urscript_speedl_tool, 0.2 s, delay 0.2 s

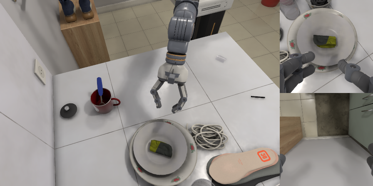R -361 439 959, 0 100 0, 29 0 -96, 126, tips 0 -75 146, 12 74 147, -12 74 147. L 59 531 310, -15 83 -54, -96 1 29, 36, tips 0 27 146, 12 -26 146, -12 -26 147. Camera 696, -5 82 57, 100 6 0

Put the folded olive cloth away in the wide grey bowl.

halt
